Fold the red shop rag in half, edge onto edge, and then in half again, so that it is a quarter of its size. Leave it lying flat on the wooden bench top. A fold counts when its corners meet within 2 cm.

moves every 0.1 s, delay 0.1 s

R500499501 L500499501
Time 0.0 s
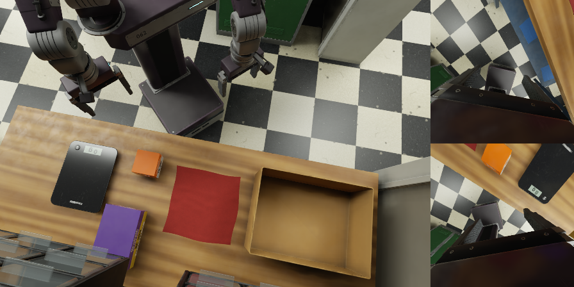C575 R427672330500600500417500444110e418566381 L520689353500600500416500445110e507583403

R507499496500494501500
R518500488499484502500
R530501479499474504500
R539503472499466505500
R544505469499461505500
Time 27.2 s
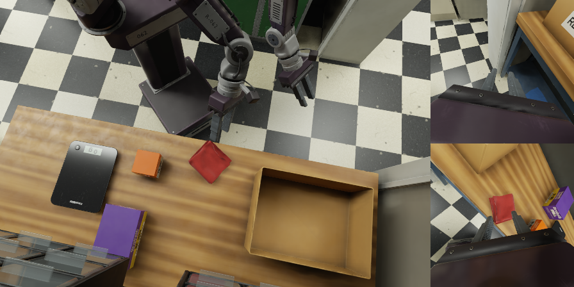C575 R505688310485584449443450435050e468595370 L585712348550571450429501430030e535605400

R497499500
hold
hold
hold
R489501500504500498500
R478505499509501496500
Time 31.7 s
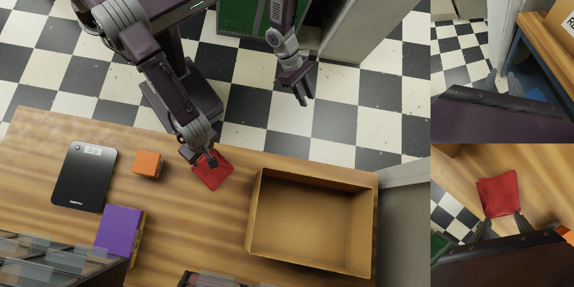C575 R492708297503600497430500428060e455608345 L585712348550571450429501430030e535605400

R501517498
R500516501
R499512501
R499507501
R499503500
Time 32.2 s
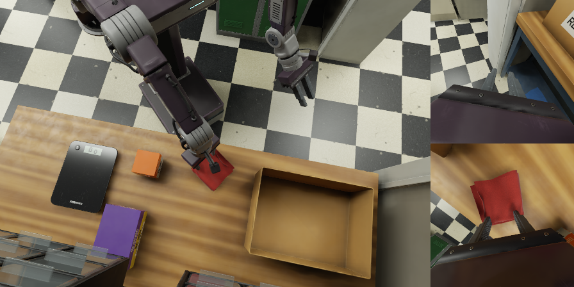C575 R493715296503600497430500429059e457615343 L585712348550571450429501430030e535605400

hold
hold
R499500501
R499492501
R499483501
R498472502
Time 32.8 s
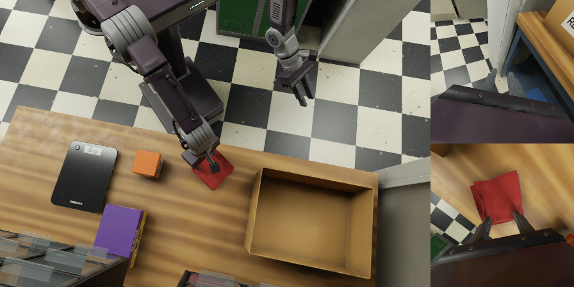C575 R493715296503600496430500429060e457615343 L585712348550571450429501430030e535605400

R495464505
R488455512
R481450520
R474455526
R471464529
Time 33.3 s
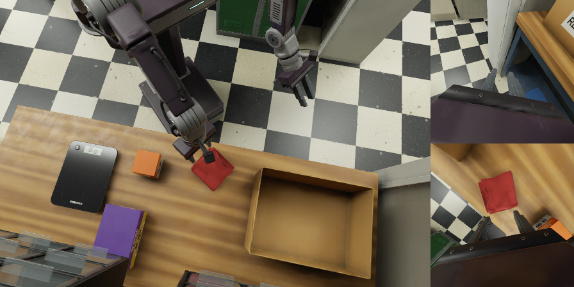C575 R489695300504600496430500429060e452598349 L585712348550571450429501430030e535605400

R472475527
R477483522
R487492513
R495497505
hold
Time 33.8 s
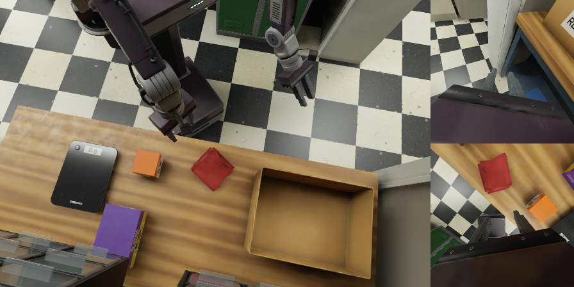C575 R477683312504600496430500429060e443582359 L585712348550571450429501430030e535605400

hold
hold
hold
hold
hold
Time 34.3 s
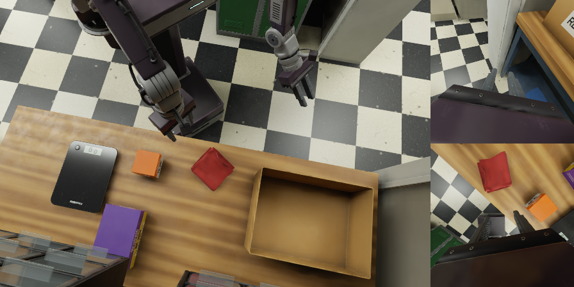C575 R477683312503600497430500429060e443582359 L585712348550571450429501430030e535605400

hold
hold
hold
hold
hold
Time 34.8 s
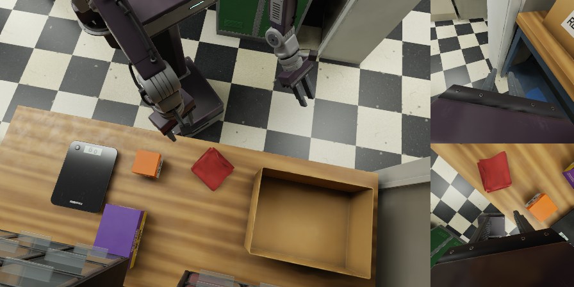C575 R477683312503600497430500429060e443582359 L585712348550571450429501430030e535605400

done
